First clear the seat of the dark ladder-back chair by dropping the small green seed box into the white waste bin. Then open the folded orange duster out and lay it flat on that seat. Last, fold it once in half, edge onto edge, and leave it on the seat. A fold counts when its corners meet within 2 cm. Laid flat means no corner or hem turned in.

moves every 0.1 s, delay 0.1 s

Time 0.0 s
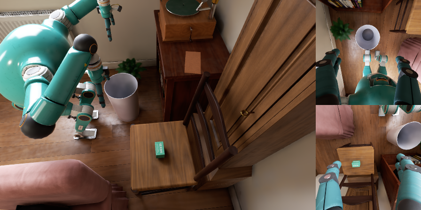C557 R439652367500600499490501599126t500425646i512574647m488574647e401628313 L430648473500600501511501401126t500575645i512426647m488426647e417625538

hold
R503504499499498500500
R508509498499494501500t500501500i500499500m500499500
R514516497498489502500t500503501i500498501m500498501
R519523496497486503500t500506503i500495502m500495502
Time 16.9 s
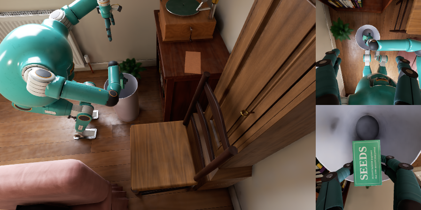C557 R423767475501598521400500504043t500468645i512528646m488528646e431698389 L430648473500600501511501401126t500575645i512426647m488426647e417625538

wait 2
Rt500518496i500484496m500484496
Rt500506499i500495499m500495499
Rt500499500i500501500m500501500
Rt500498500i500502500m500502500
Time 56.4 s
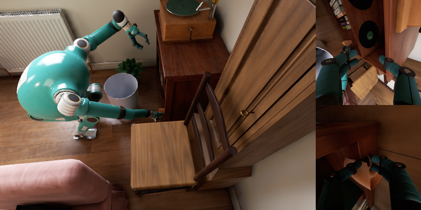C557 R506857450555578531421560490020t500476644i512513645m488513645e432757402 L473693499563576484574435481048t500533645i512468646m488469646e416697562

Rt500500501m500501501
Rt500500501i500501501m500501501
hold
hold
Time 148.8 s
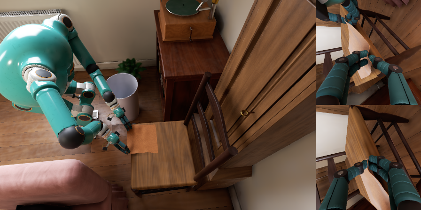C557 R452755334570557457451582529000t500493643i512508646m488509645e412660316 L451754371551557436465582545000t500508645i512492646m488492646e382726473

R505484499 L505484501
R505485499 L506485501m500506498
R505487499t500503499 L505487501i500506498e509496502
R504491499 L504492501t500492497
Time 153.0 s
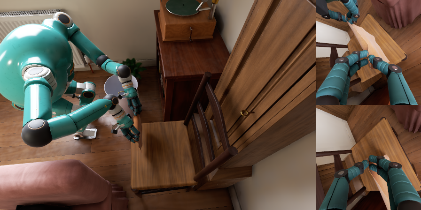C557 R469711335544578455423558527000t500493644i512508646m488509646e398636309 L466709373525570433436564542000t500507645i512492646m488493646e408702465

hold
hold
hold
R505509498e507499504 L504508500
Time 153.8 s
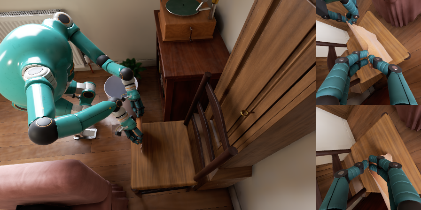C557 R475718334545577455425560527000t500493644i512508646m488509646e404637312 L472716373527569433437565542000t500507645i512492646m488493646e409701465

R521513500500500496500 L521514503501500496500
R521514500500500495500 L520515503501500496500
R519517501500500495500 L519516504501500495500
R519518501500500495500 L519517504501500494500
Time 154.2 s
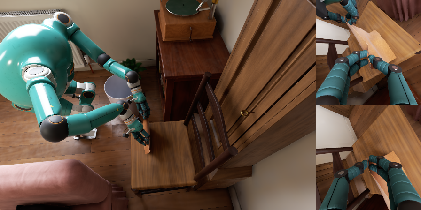C557 R484723335550575456428564528000t500493644i512508646m488509646e410640316 L481721374530568433441568543000t500507645i512492646m488493646e411698465

R518518501500500495500 L519518504501500494500
R518518500500500494500e514508510 L518519503501500495500
R518518500500500494500e515508511 L517519503501500495500
R518518501500501494500 L517518503501500494500m500512495e503494497
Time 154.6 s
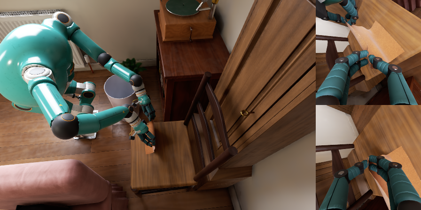C557 R491730336555571456433569528000t500493644i512508646m488509646e417643320 L488729374535566434446572544000t500507645i512492646m488493646e412696464

R517519501501501495500 L518518504501500494500
R516516500501500495500 L516515503500500495500
R513515500500500496500 L513516502500500496500
R508510500500500497500 L509510502
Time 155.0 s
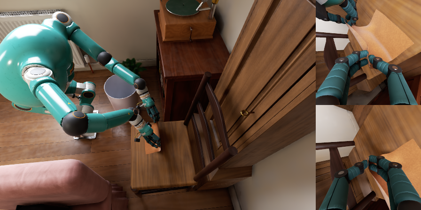C557 R498737336559568456438573529000t500494643i512508646m488509646e422648325 L495735375540564434451576544000t500507645i512492646m488493646e414691461

hold
R500501499
hold
hold
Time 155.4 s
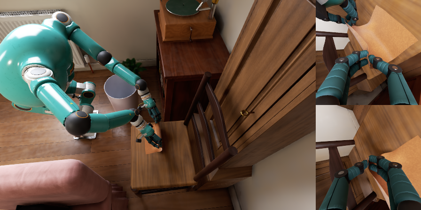C557 R499738337560567457439574529000t500494643i512508646m488509646e423649325 L496736375540563434452576544000t500507645i512492646m488493646e414690460

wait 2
R492506498500500498500 L493506501501500498500
R484511497500500497500 L486512500501500496500
R479515496500501496500 L483516500501500496500
R480515496500501495500 L483515500501500496500
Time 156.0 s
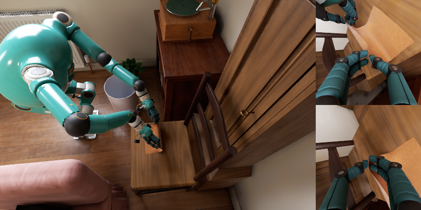C557 R495740336562565457441575529000t500494643i512508646m488509646e421650323 L492739375542563435454577544000t500507645i512492646m488493646e410698463

R481516496500500496500 L484515500501500496500
R483516496500500496500 L486514500500500496500
R485516496500500496500 L488514500500500496500
R487516497500500496500 L489515501501500496500
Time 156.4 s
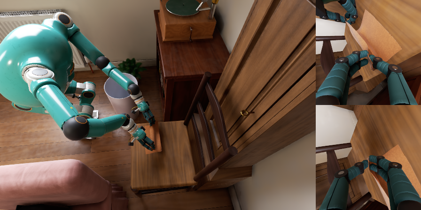C557 R488747336566562457445579529000t500494643i512508646m488509646e419654322 L486745374546560435459580544000t500507645i512492646m488493646e404706465

R488516497500501497500 L489515500501500496500
R488516497500501497500 L490515501501500497500
R488515497500500496500 L491515501501500497500
R490514497500500497500 L492513501500500497500
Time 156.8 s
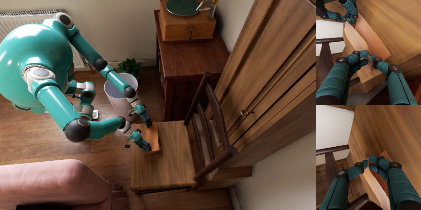C557 R483753335569559457449581530000t500494643i512508646m488509646e419659322 L482751374549559435463581545000t500507645i512492646m488493646e400711466

R494509498 L495509501500500498500
R497504498500501499500
hold
hold
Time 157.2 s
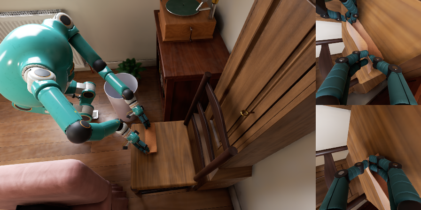C557 R480756335570557457451582530000t500494643i512508646m488509646e419661322 L480753374550557435465582545000t500507645i512492646m488493646e399712466

hold
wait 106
R504492498500500500500 L504493502
R508483499500500501500 L508484503500500501500
R511477500 L511478503500500502500
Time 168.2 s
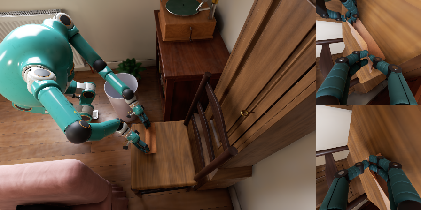C557 R482752335570558458450582530000t500494643i512508646m488509646e419659321 L481750374550557435464582545000t500507645i512492646m488493646e400711466

R511477500500500502500 L513477503
R514477499 L514477502500500501500
R516479500499500501500 L516479503500500502500
R518483500499500502500 L518484503
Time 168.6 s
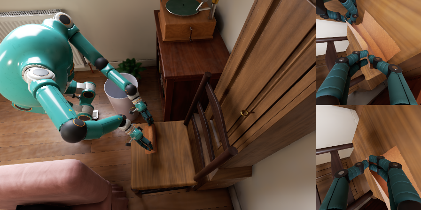C557 R488742336569559458448581529000t500494643i512508646m488509646e418653320 L487741375548558435462581545000t500507645i512492646m488493646e405706466

R520488500e506492506 L519488503501500502500
R521491501500501501500 L520491503
R521494501500501502500 L521493504500500502500
R520496500 L520496503
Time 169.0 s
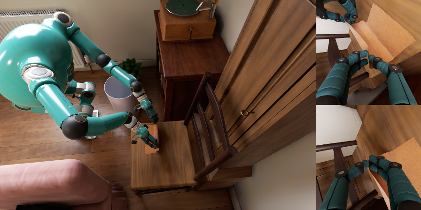C557 R497738337567561457446579529000t500494643i512508646m488509646e420651323 L495737376547560435460580545000t500507645i512492646m488493646e411696463

R518497500500500501500 L518496502500500501500
R511498500 L511498502
hold
hold
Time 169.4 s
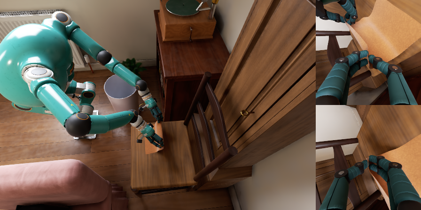C557 R502737337566562457445578529000t500494643i512508646m488509646e422651325 L500735376546560435459580545000t500507645i512492646m488493646e414688460

hold
hold
R492493498499500502500 L493492500500500502500
R484484497499500504500 L485482499500500504500
R477475496499500506500 L478475499499499506500
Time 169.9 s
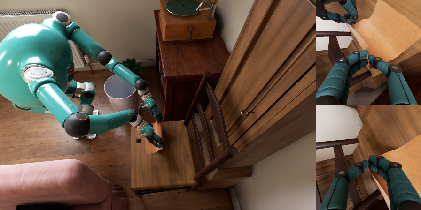C557 R498734337564563457443577529000t500494643i512508646m488509646e420648322 L497732376544562435457578545000t500507645i512492646m488493646e413693463

R473471495499500507500 L474471498499499507500
R472470495499500507500 L473470499500500507500
R471471495499501508500 L472470498499500507500
R469474495499501508500 L470474497499500508500
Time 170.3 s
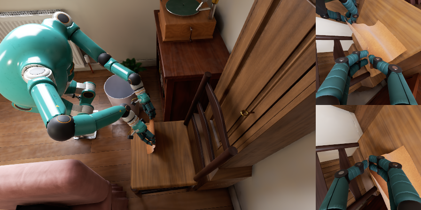C557 R487721336557570457435571528000t500494643i512508646m488509646e410640315 L484719374538565434449574543000t500507645i512492646m488493646e411699466

R468478495499501507500 L468478497499500508500
R468484494499500506500 L468483497500500506500
R467489494498500505500 L468488496500500505500
R466492494498501504500 L467492496500500504500
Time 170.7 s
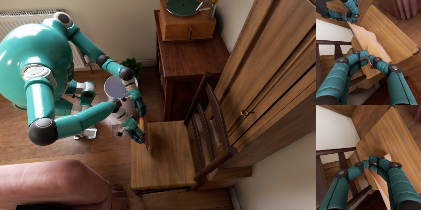C557 R473714334551574456429565527000t500494643i512508646m488509646e399637310 L470712373532568434442569543000t500507645i512492646m488493646e408703466

R467495495499501504500 L467494496500500504500e491511500
R471497495499501504500m500488495 L471495497499501504500
R477498495 L477497498499501503500
R487501497 L487501498500500502500
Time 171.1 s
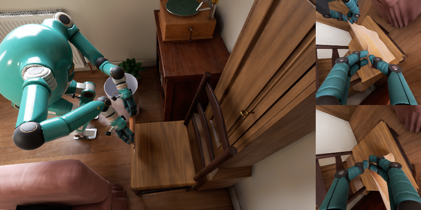C557 R460712333547576455426562527000t500494643i512508646m488509646e390636306 L458710372529568433439567542000t500507645i512492646m488493646e404707466

R496505498500500501500 L496505499
R504509499 L504508500
R509511499 L509511501
R514513500500501499500 L514513502500501499500
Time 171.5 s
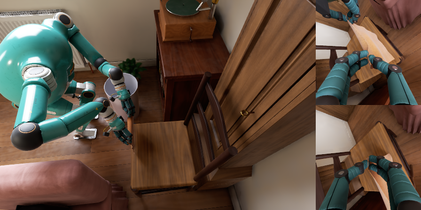C557 R461715333547577456425561527000t500494643i512508646m488509646e392636307 L458713372528569433438566542000t500507645i512492646m488493646e403708466

R517514501500501498500 L519514503500501498500
R520513501 L521513503501501498500
R521513501500500497500e520502510 L521512503501500498500
R522514501500500496500 L522514503500500497500
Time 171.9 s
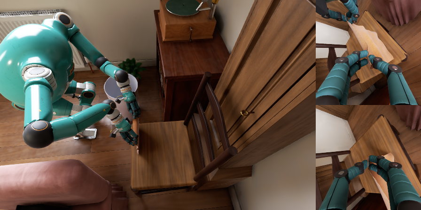C557 R469720334548575456427563528000t500494643i512508646m488509646e400638310 L466718373530569434440567543000t500507645i512492646m488493646e405706467

R522514501500500496500 L523516504500500496500
R522517501500500496500 L523517503501500495500
R522518501500501496500 L523518503501501495500
R522519501500501496500 L523519504501501496500
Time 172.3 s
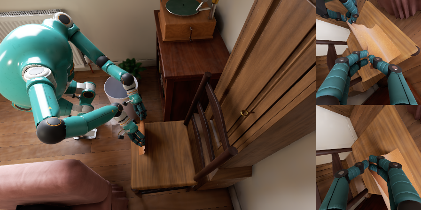C557 R478727335552573456431567528000t500494643i512508646m488509646e409640314 L476725373534567434444571543000t500507645i512492646m488493646e407704467

R522518501500500495500 L523518504500500496500
R521518501500500495500 L523518503500500495500
R521518501500500495500 L522519503501500495500
R521519501501500495500 L521519503501500494500
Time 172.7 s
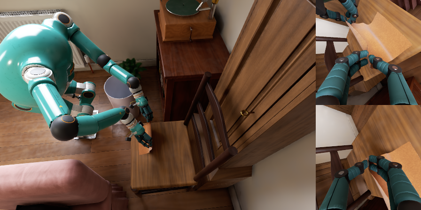C557 R488734336557569456435571528000t500494643i512508646m488509646e416645319 L486733375538565434449574544000t500507645i512492646m488493646e410701466

R520519501501500496500 L519519502501500493500
R518519501500500496500 L517519503501500490500
R517519501500500495500e514513513 L516519503501501488500
R515519500500500494500 L515520502502501487500
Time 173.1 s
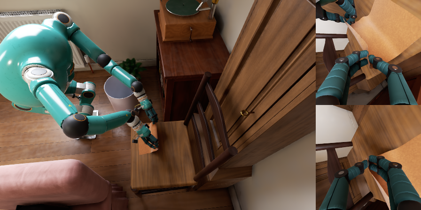C557 R496742337561566457439574528000t500494643i512508646m488509646e422651324 L493740375546560435459580544000t500507645i512492646m488493646e411698464

R515518500501501494500 L515519501502500487500
R513518500501501495500 L512516500501500489500
R511516500500500496500 L509513502501500491500
R507510500 L505507502
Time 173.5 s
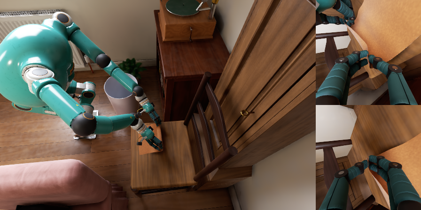C557 R501749337565562457445578529000t500494643i512508646m488509646e426657328 L499747376555553436472584546000t500507645i512492646m488493646e411693458

L503503502
hold
hold
hold
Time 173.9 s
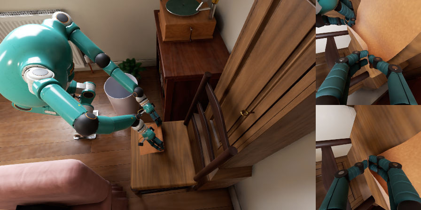C557 R502749337566562457445579529000t500494643i512508646m488509646e426658329 L499747376556553436473585546000t500507645i512492646m488493646e411691457

R497492499500500502500 L500495501500500502500
R494483498500500504500 L498489500500500506500
R492476498499500506500 L495482501499500510500
R491473498499500507500 L494477501499499514500
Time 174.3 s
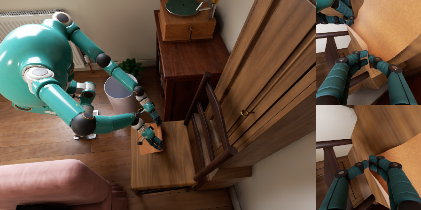C557 R500743337563565457441576529000t500494643i512508646m488509646e424653326 L498743376551557435466582545000t500507645i512492646m488493646e412694460

R491471499499500508500 L494474501499499516500e510493509
R491470498499500508500 L493471500498500516500e511487507
R491470498499500508500 L492471500498500514500
R492470498499500508500 L493469500499500511500
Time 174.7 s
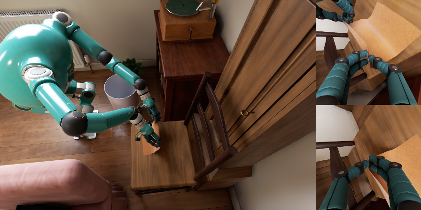C557 R496731336555571456433569528000t500494643i512508646m488509646e420644322 L494731375538565434448574543000t500507645i512492646m488493646e415690463

R492470498499500509500 L493469500499500510500
R491470497499501509500 L493467500499500510500
R491472498499501509500e492485497 L492467500499500509500
R491474498499500508500e493485498 L492468500499500509500
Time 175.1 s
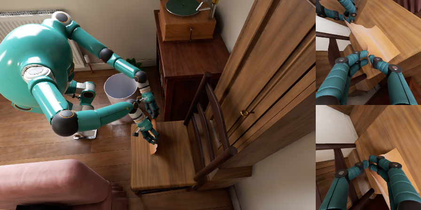C557 R492719336546577455425560527000t500494643i512508646m488509646e416638320 L490718375528569433438566542000t500507645i512492646m488493646e418686464

R491479498499500507500 L491476499499500508500
R490486497499500505500 L490484498499500506500
R489501498499500504500 L489499499499500504500
R488513498499501503500 L488512499500501503500
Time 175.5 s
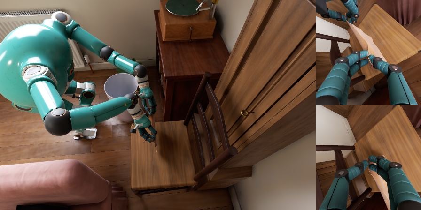C557 R488713336540580455421555527000t500494643i512508646m488509646e413635319 L486711375522570433432561541000t500507645i512492646m488493646e419685465

R484518498499501503500 L484517499500501503500
R480517497499500503500 L480517498500500503500
R477517496499500503500 L477516498499500503500
R477518496499500503500 L477517497
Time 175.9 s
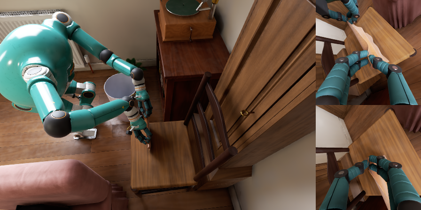C557 R480720335536581454419552526000t500494643i512508646m488509646e411637317 L478718374519571432430558541000t500507645i512492646m488493646e415694466

R477520496500500503500 L478519497500500503500
R478521496500500503500 L477521497500500503500
R478522497499500503500 L478521498500501503500
R479522497499501503500 L479521498499501503500
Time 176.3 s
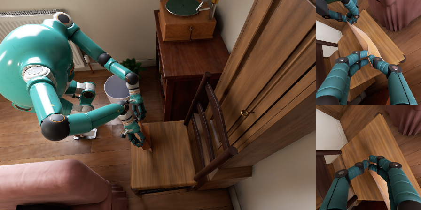C557 R471729334533582454416548526000t500494643i512508646m488509646e410639316 L468727373516572432428555541000t500507645i512492646m488493646e410702468

R482523497499501503500 L482522498499500503500
R486524498500500503500 L486523499500500503500
R495522499500500503500 L495521500
R503521500e514505509 L503520500500501502500e503497502
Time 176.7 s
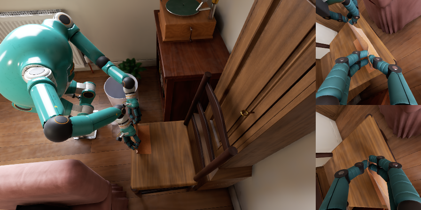C557 R465738333529583453415545526000t500494643i512508646m488509646e412642316 L463736372513572432425553541000t500507645i512492646m488493646e406707468

R509519500 L510519501e506492501
R513517501 L514517502500500499500e506492498
R515516501500500499500 L515515502
R516515502 L516514502500500498500
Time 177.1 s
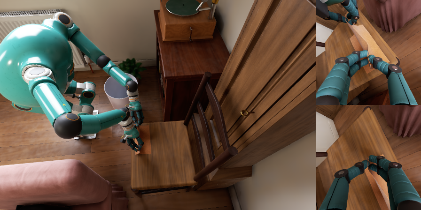C557 R471745334529583453415545526000t500494643i512508646m488509646e418645321 L468743373513572432425552541000t500507645i512492646m488493646e408704467

R517514501500500498500 L517514502500500498500
R517514501500500498500 L517514502500501498500
R516513501500500498500 L516513502500501498500
R513511501501500498500 L514511502500500498500
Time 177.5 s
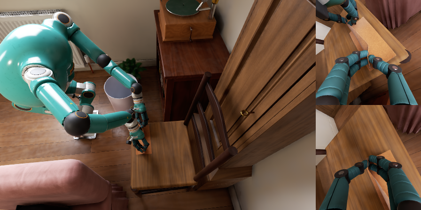C557 R478751334531583453416547526000t500494643i512508646m488509646e423649325 L475749374514572432427554542000t500507645i512492646m488493646e411697463

R508506500 L509507501
hold
hold
R500500500
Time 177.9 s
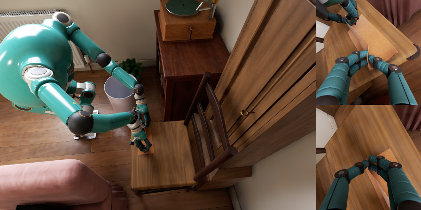C557 R480753335532583454416548527000t500494643i512508646m488509646e424650326 L477751374515571432427555541000t500507645i512492646m488493646e412694461

Rt500511495m500489495 L501500500500500499500
R504499499t500506497i500493497m500493497 L504498500501500497500t500491495i500508496m500507496
R509497499t500498500i500500499m500499499 L508496499501500496500t500499499i500501499m500501499
R513495499t500484502i500513500m500512500 L511495498500500496500t500513500i500488500m500488500
R514494498t500491502i500505500m500505500 L512494497500500495500t500506501i500495501m500495501
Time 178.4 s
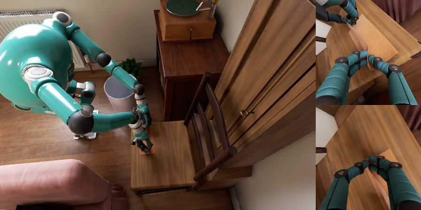C557 R483752334532583454416548527002t500491644i512510646m488510646e425650327 L480750373519571432430558541002t500509645i512491646m488491646e413691459

R514493499500500499500t500485502i500513501m500513501 L513492496501501494500t500514501i500487501m500487501
R514491500500500498500t500495501i500504501m500504501 L513490497501500494500t500504500i500496500m500495500e504473485
R510487500500500498500t500488500i500512500m500512500 L510486499500500495500t500511500i500489500m500489500e502499503
R506483501500500498500t500487500i500513500m500513500 L506483501500500497500t500514500i500486500m500485500e502518516
